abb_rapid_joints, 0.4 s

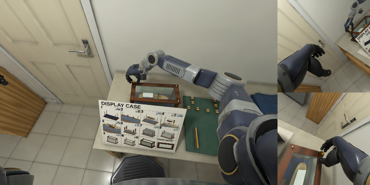R joints 28 65 -87 66 84 -50 -31, 575 -50 985, 0 -1 -100, 47 88 -1, 25, tips 15 27 124, 24 67 126, 6 67 125, -9 40 66, -22 39 59. L joints 95 67 -45 102 99 -94 -28, 377 412 1259, 18 -11 -98, -85 49 -21, 66, tips 15 -6 125, 21 -87 125, 4 -87 125, -12 -88 122, -27 -89 109. Torso joints 729. Base. Head -9 56. Camera 103 -9 1578, 54 -8 -83, -15 -99 0
T_ROB_R: MoveAbsJ [28.5,65.3,-87.0,66.2,83.8,-49.6,-30.6], vmax, fine, tool0;
T_ROB_R: g_MoveTo 24.7;
T_ROB_R: Set_thumb [14.7,27.0,124.0];
T_ROB_R: Set_index [24.1,66.6,125.5];
T_ROB_R: Set_middle [6.1,66.8,124.8];
T_ROB_R: Set_ring [-9.5,40.5,66.1];
T_ROB_R: Set_little [-21.5,39.1,59.0];
T_ROB_L: MoveAbsJ [94.6,67.0,-45.1,101.6,99.1,-94.2,-27.7], vmax, fine, tool0;
T_ROB_L: g_MoveTo 65.9;
T_ROB_L: Set_thumb [15.2,-6.4,124.8];
T_ROB_L: Set_index [21.5,-87.2,125.4];
T_ROB_L: Set_middle [4.1,-87.4,125.4];
T_ROB_L: Set_ring [-12.4,-87.7,121.6];
T_ROB_L: Set_little [-27.1,-88.7,109.3];
Set_torso [729.2];
Set_base [0.0,0.0,0.0];
Set_head [-8.5,56.5];

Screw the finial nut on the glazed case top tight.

T_ROB_R: MoveAbsJ [14.6,67.5,-76.2,39.4,102.1,-73.6,-83.2], vmax, fine, tool0;
T_ROB_R: g_MoveTo 14.9;
T_ROB_R: Set_thumb [14.7,31.0,125.0];
T_ROB_R: Set_index [24.1,60.6,125.5];
T_ROB_R: Set_middle [6.1,61.9,125.5];
T_ROB_R: Set_ring [-9.5,40.5,66.3];
T_ROB_R: Set_little [-21.7,39.5,58.6];
T_ROB_L: Set_index [21.5,-87.0,125.4];
T_ROB_L: Set_middle [4.1,-87.7,125.3];
T_ROB_L: Set_ring [-12.1,-88.1,121.6];
T_ROB_L: Set_little [-27.5,-89.7,109.0];
